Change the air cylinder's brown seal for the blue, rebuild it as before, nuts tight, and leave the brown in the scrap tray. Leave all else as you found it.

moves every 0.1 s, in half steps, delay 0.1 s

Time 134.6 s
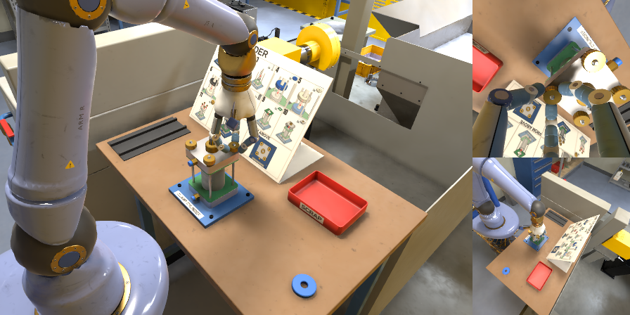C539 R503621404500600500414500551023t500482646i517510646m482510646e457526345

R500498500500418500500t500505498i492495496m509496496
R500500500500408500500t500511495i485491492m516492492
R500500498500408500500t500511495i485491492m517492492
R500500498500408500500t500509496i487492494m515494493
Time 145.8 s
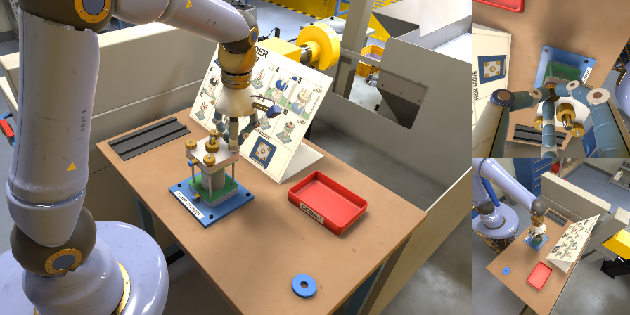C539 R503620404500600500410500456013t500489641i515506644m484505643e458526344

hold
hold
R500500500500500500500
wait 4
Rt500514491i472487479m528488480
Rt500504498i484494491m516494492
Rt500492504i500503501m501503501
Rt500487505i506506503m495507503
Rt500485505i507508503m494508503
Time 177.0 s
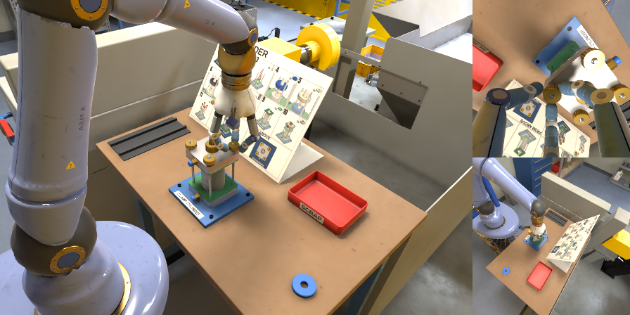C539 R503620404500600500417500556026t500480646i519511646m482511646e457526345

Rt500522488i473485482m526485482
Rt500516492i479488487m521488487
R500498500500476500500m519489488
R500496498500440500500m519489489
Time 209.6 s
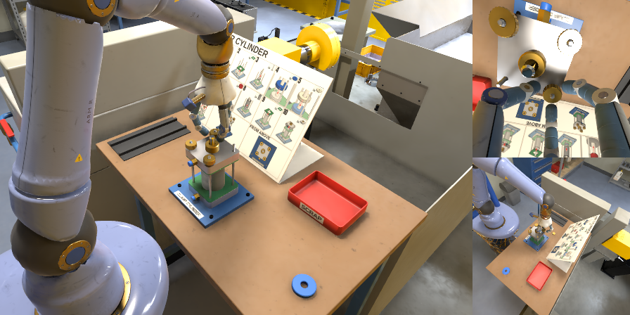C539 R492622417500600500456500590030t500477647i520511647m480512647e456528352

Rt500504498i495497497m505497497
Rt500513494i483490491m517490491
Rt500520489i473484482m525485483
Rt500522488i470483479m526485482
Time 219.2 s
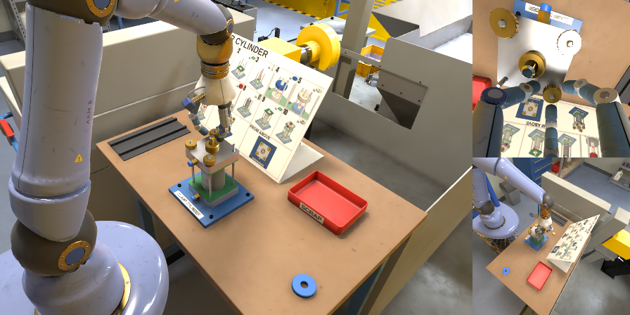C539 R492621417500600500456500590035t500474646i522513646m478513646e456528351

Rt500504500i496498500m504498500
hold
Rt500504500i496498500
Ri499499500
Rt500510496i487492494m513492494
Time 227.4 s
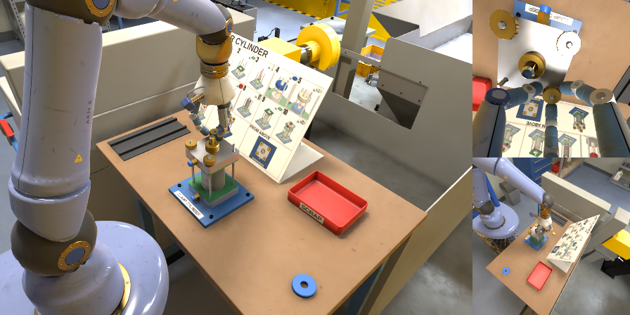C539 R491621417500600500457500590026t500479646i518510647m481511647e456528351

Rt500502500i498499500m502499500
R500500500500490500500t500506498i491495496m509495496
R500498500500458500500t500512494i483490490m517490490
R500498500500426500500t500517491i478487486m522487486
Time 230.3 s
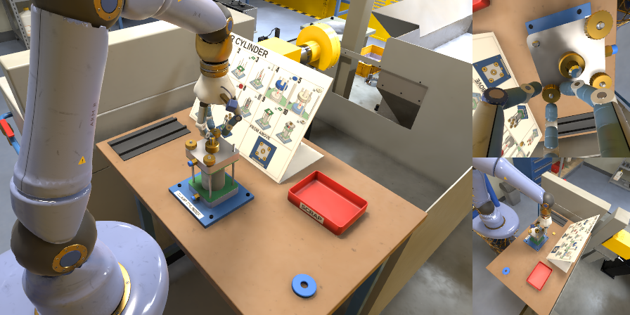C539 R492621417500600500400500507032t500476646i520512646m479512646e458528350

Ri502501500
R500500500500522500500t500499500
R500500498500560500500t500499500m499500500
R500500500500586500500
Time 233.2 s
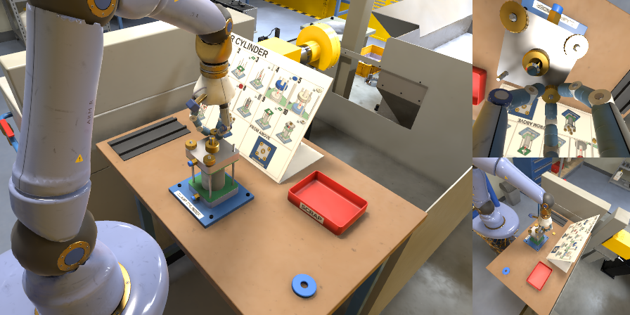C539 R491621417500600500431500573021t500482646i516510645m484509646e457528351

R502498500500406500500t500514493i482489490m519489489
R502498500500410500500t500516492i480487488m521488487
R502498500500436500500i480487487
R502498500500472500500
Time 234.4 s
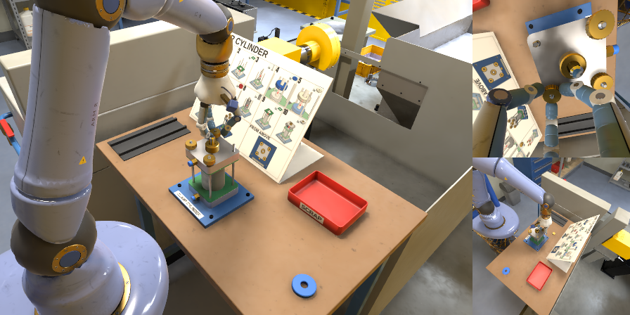C539 R492621417500600500400500507026t500479646i519512646m482511646e459528350

Rt500497500i502501500m498501500
Rt500497500i503501499m497501499
hold
Rt500498500i502500500m497501500
Rt500498501
R500500500500522500500t500498501i501500501m498501501
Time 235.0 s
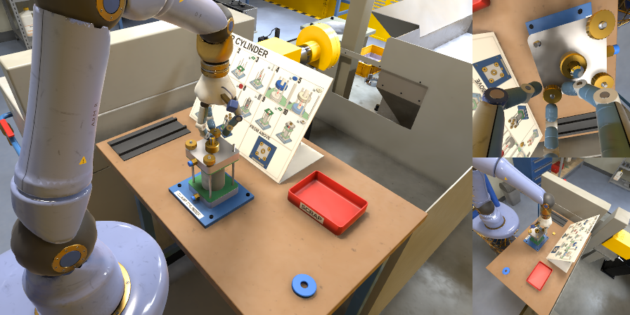C539 R492621417500600500400500507032t500476646i521513646m479512646e459528350

R500500500500560500500
R498500498500586500500t500499500
R498500498500594500500
R500500500500592500500
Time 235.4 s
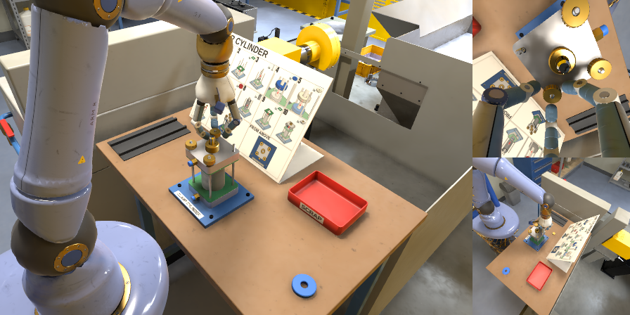C539 R492621417500600500415500553035t500475647i522513646m478513646e457528351

R500500500500590500500
R500500498500566500500
R500500498500528500500
R500500500500506500500
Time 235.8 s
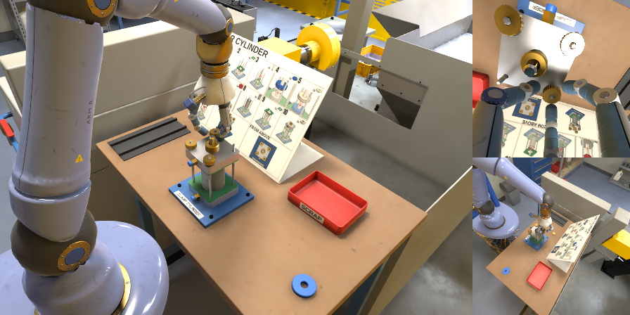C539 R491621417500600500456500590035t500474647i522513646m478513646e456528351

hold
hold
Rt500505500i496498500m504498500
hold
Rt500505500i496498500m504498500
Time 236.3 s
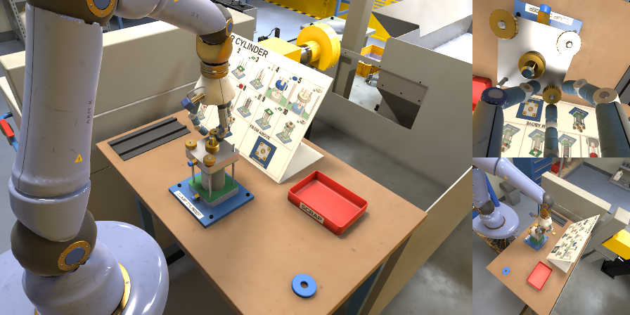C539 R491621417500600500456500590031t500477647i520512646m480512646e456528351

Rt500501500i499499500m501499500
Rt500511496i487492494m513492494
Rt500520489i475485484m525485484
Rt500522488i472484481m528484481
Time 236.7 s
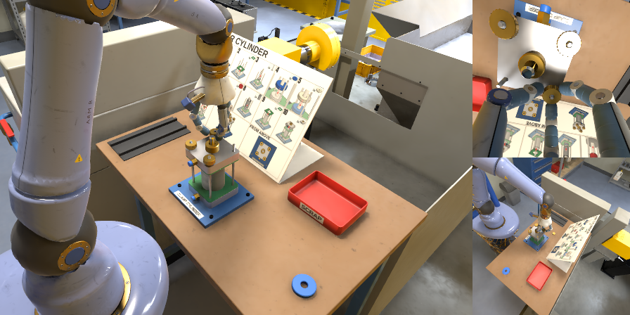C539 R491621417500600500456500590021t500482646i517509646m483509646e456528351

Rt500519490i475486484m525487484
R502498500500476500500t500517491i477487485m524488485
R502498500500438500500t500516492i478488486m523489486
R502498498500414500500t500515492i478488487m522489487
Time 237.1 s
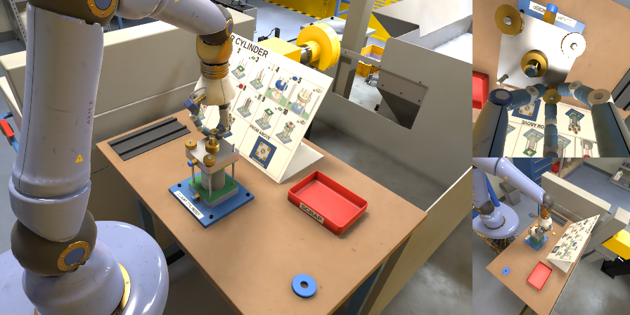C539 R491621417500600500438500578020t500483645i516509645m484509645e457528351

R502498498500406500500i479489487
R502498498500408500500m521489487
R500496498500412500500t500514493
R500496498500434500500m522490487
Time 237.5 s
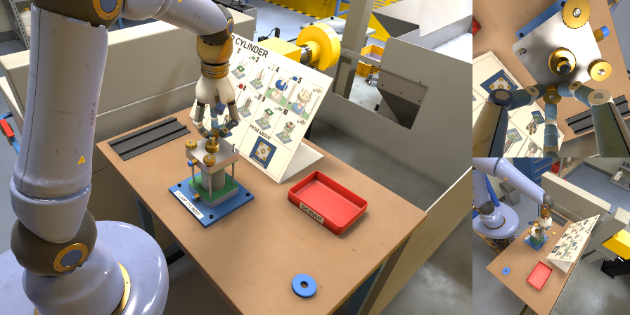C539 R492621417500600500402500520020t500483645i516510645m483509646e458528350

R500496498500470500500
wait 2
Rt500510495i486492492m516493492
Rt500503499i496497498m505498498
Rt500499500i501500500m499500500
Rt500499500i501501500m499500500
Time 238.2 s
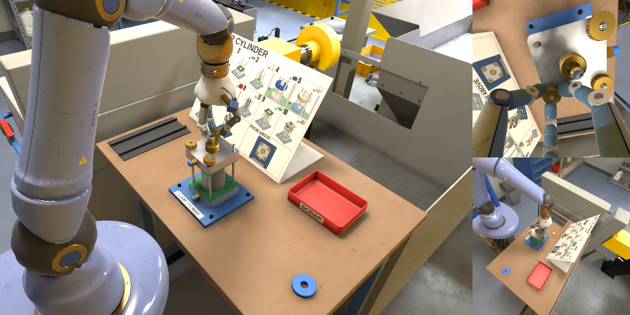C539 R492621417500600500400500506022t500482646i516510646m482509646e458528350

Rt500498500i501501500m499501500
Rt500498500i502501500
Rt500497500i503502500m498501499
Rm498501499
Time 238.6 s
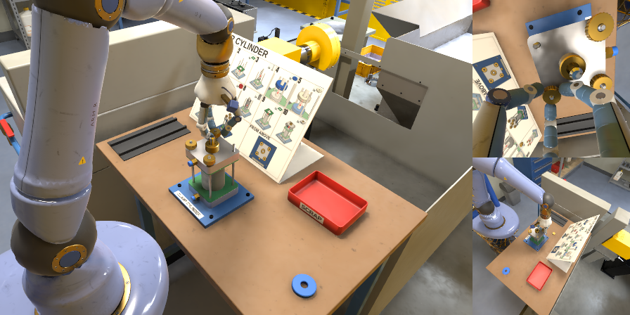C539 R492621417500600500400500507028t500479646i518511646m480510646e458528350

hold
Rt500498500i501500500m499501500
R500500500500508500500t500497501i502500501
R500500500500542500500m500501501
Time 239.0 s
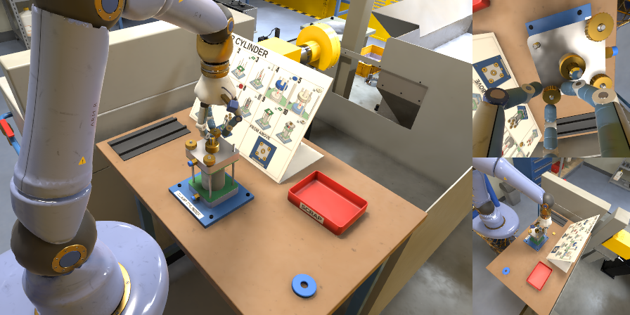C539 R492621417500600500400500509032t500477646i520512646m478511646e458528350

R500500500500576500500t500498501i502501501
R500500500500590500500i501501500m500501501
R500500500500594500500t500499500
R500500502500592500500
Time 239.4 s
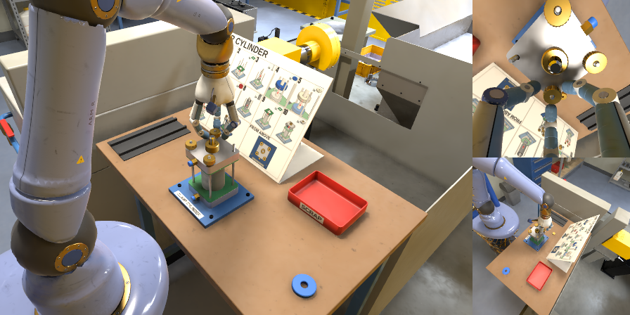C539 R492621417500600500426500567035t500475647i522513647m478513647e457528350

R500500502500580500500
R500500500500548500500
hold
hold
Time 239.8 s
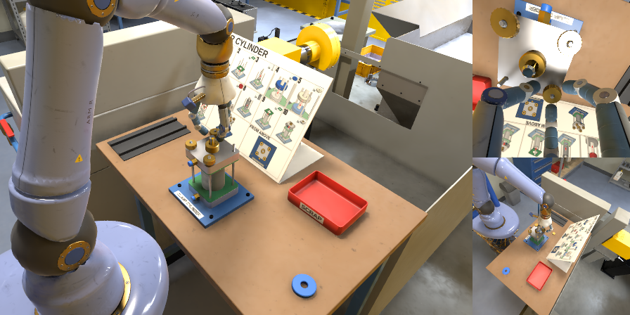C539 R492621417500600500457500590035t500474647i522513647m478513647e456528351

Rm501499500
Rt500505500i496497500m505497500
hold
Rt500505500i496497500m504498500
Rt500504498i494497497m506496497
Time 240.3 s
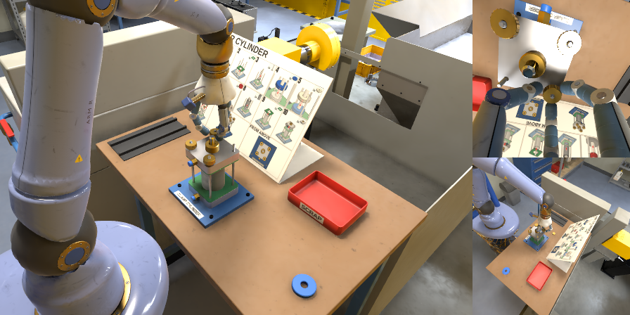C539 R492621417500600500456500590026t500479647i519511647m482510647e456528351

Rt500514494i482490491m518490490
Rt500515492i480489488m521488487
R500498498500476500500t500518491i476486485m525486484
R500498498500440500500t500518490i476486484
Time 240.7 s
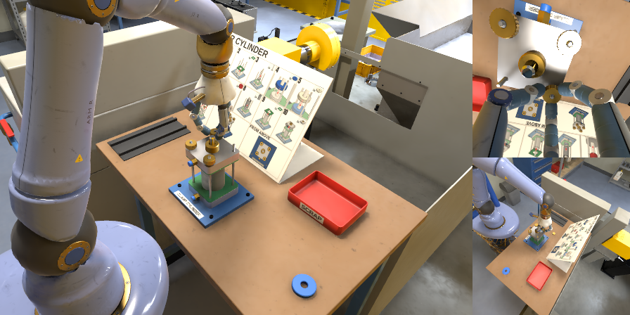C539 R492621417500600500450500587020t500482645i516510645m484508646e456528351

R500498498500414500500i476485484m525487484
R500498498500406500500t500517491i477484485
R500498498500406500500i478483485
R498496498500408500500
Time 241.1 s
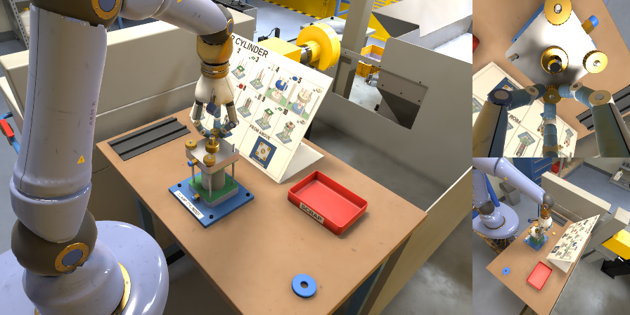C539 R492621417500600500407500536020t500483645i515511645m484507646e458528350

R498496496500434500500i479483485m526489484
R500498496500472500500
Ri481483486m526491485
hold
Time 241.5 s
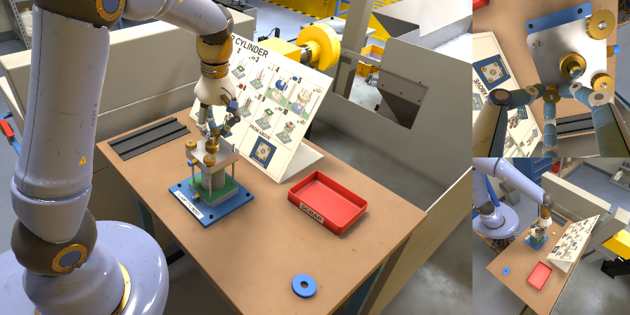C539 R492621417500600500400500507020t500483645i515511645m483507646e458528350

R500500498500500500500
hold
R500498498t500516492i481483486m525491485
hold
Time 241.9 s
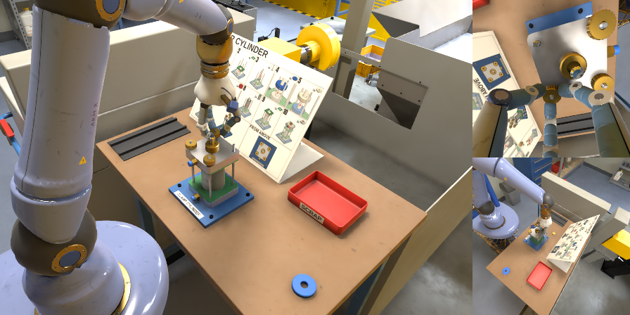C539 R492621417500600500400500506020t500483645i515510645m484508646e458528350

hold
R500500498500500500500
hold
hold
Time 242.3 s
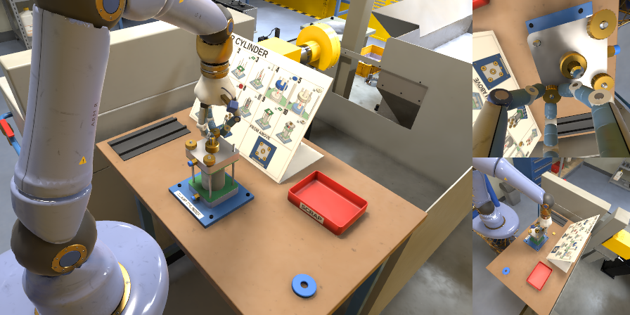C539 R492621418500600500400500506020t500482645i516510645m484508645e459528350

hold
Rt500511495i486489492m517494492
Rt500503499i497497499m504498499
Rt500499500i501500500m499500500
Rt500499500i501500500m499501500
Rt500498499i501500499m499501499
R500500500t500498499i502501499m499501499
Rt500497500i503501500m498502500
hold
R500498500500512500500m498502500
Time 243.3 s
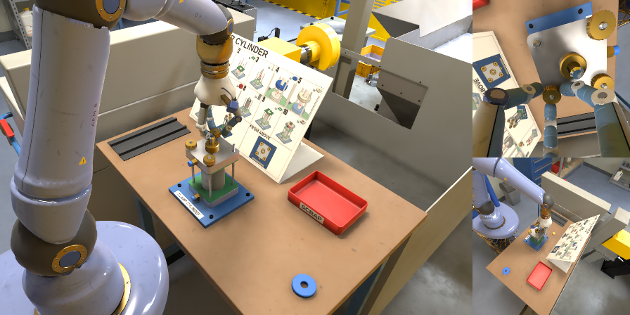C539 R492621417500600500400500506028t500478645i519512645m481510646e459528350

R500496500500546500500t500498501i502501501
R500496498500578500500t500497501m498502501
R500498500500592500500
R500500500500594500500i501500500
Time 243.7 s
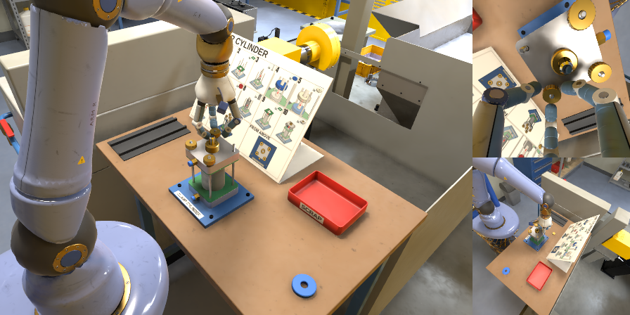C539 R492621417500600500411500546033t500475646i521513646m479512646e457528350

R500500500500592500500
R500500500500578500500i501500500
R502498500500544500500
hold
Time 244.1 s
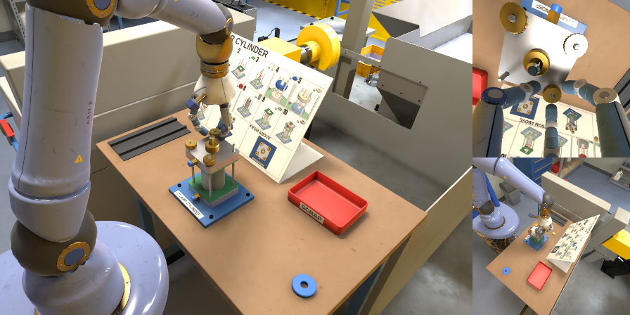C539 R491621417500600500455500589035t500475646i522513646m478513647e456527351

hold
Ri499500500m501499499
Rt500504500i496498500m505497499
Rm505497500
Rt500504500i496498500
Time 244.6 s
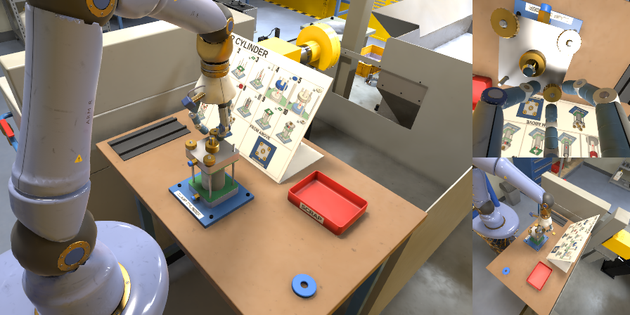C539 R492621417500600500456500590030t500477646i520512646m480511646e456527351

Ri498499499m502499499
Rt500511495i485491492m514492492
Rt500521489i473484482m526485482
R500500498t500525485i467481475m531482476
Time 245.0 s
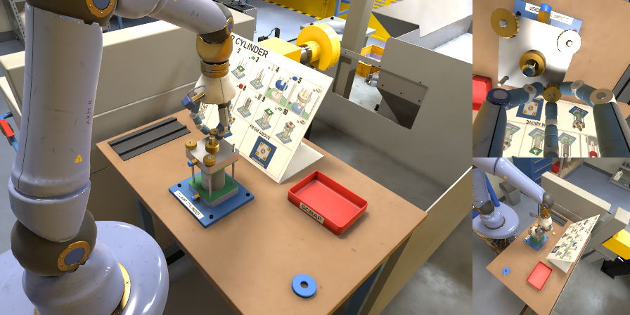C539 R492621417500600500456500590021t500482645i518510646m485509645e456528351

Rt500517490i474486483m523487484
R500504500498472500500t500513493i476490486m521490487
R502506500498436500500t500511494i477489485m522489485
R502506498500414500500t500512493i477488484m524489484
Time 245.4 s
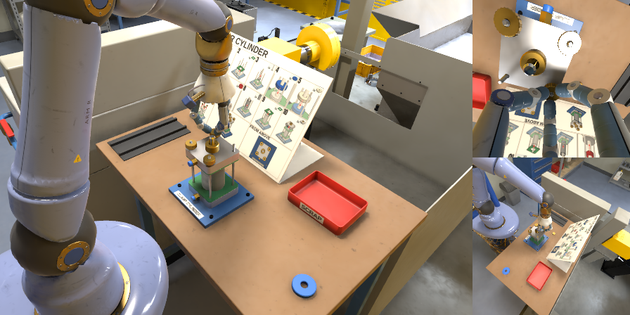C539 R491620417500600500443500582013t500488642i515507644m486506644e456527351

R502506498500404500500i476488484
R502506498498404500500t500513493i475487483m525488483
R504508498498410500500t500514492i474487482m526488482
R504508498500438500500t500515491i474486481m527487481
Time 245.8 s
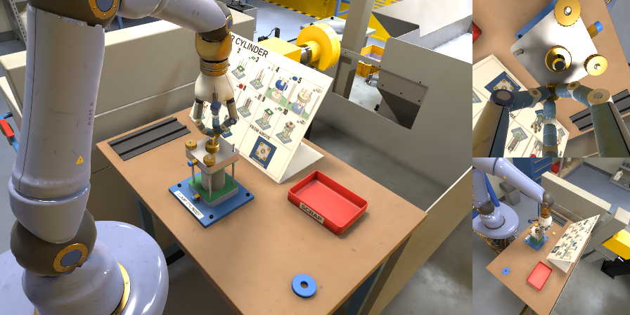C539 R491620417500600500404500526013t500488642i514507644m485506644e458528350

R504508498500474500500
hold
Rt500513492i475487482m526488482
R502500500500500500500
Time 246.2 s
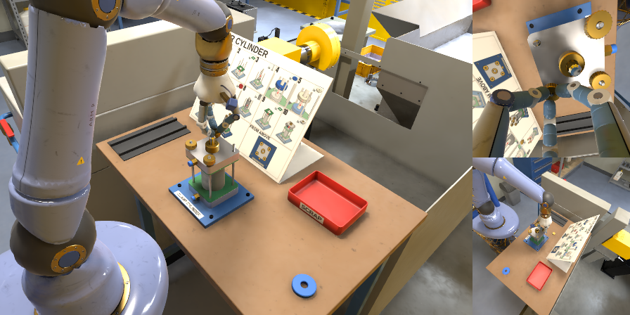C539 R492620417500600501400500507013t500488642i514507644m485506644e458528349

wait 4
R500500500
hold
hold
hold
Rt500512493i477488484m524489484
Rt500504498i486493492m515495492
Rt500492503i500502500m500503500
Rt500486505i508506503m492507503
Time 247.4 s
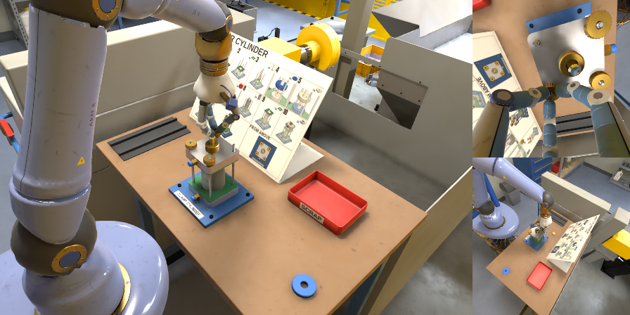C539 R491620417500600501400500507013t500488642i514507644m485505644e458527349

Rt500485505i509507503m491509503
Rt500489503i510507503m491508503
Rt500497500i504503501m497503501
Rt500501499i501500500m499500500
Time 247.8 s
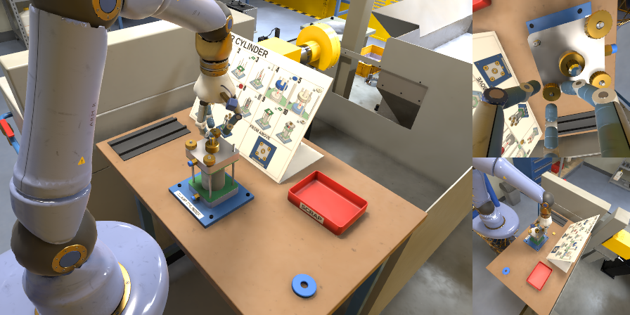C539 R492620417500600500400500507038t500472647i523514647m477514647e458528349

R502502500500514500500i499499500
R502504498498550500500t500501500m501499500
R500506498498580500500
R500504500500592500500
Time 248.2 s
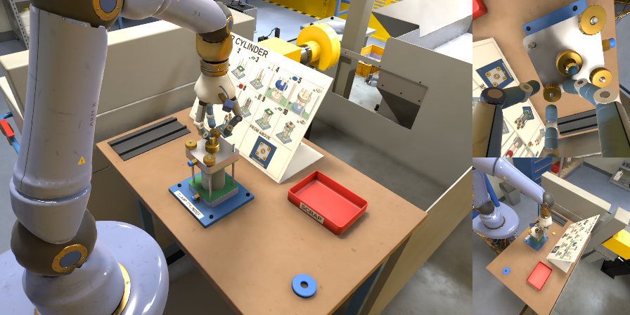C539 R492620417500600500405500532037t500474647i523513647m477513647e457528350

R502502500502594500500
R500500500500592500500
R498500500500574500500
R500500500500540500500
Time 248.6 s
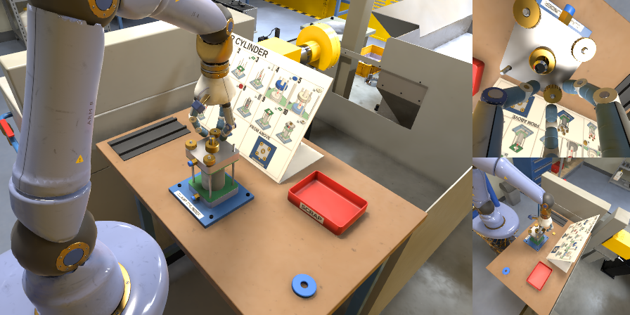C539 R492621417500600500447500585036t500474647i523513647m478513647e456528351

hold
hold
Rt500502500i498499500m502498500
Rt500505500i495497500m505497500
